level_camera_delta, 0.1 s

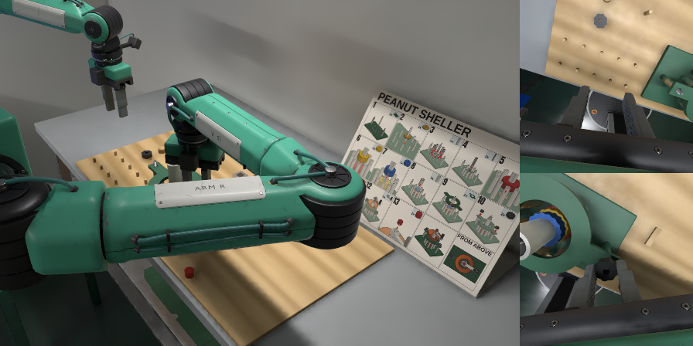R -125 589 839, 0 100 0, 97 0 -23, 27. L -349 522 1094, 0 100 0, 75 0 -67, 44. Camera 723, 1 54 84, 100 -1 0

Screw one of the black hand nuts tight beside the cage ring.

R501501500500500500495 L500500500500500500500
